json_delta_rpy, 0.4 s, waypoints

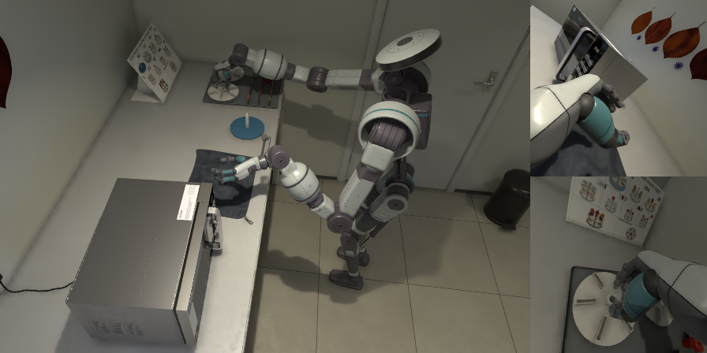R 982 -224 70, 0 0 -100, 97 -26 0, 42, tips 21 27 153, 34 89 154, 9 89 154. L 647 481 190, 97 0 -26, 0 -100 0, 56, tips 21 -20 153, 34 -96 154, 9 -96 154. Base. Camera 40 1543 1439, 24 -64 -73, -93 -37 2

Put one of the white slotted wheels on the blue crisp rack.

{"right": {"position": {"x": 0.6, "y": -0.9, "z": -30.6}, "rotation": {"roll": 0.0, "pitch": -0.1, "yaw": 0.0}, "thumb": {"thumb_x": -0.2, "thumb_y": -0.1, "thumb_z": 0.0}, "index": {"index_x": -0.2, "index_y": 0.5, "index_z": -0.2}, "middle": {"middle_x": 0.0, "middle_y": 0.2, "middle_z": 0.1}}, "left": {"position": {"x": 0.3, "y": -0.1, "z": 0.4}, "thumb": {"thumb_x": 0.3, "thumb_y": -0.6, "thumb_z": 0.3}, "index": {"index_x": 0.0, "index_y": -0.3, "index_z": 0.0}, "middle": {"middle_x": 0.0, "middle_y": -0.1, "middle_z": 0.1}}, "base": {"forward": 0.0, "left": -0.1, "turn_left": 0.0}}
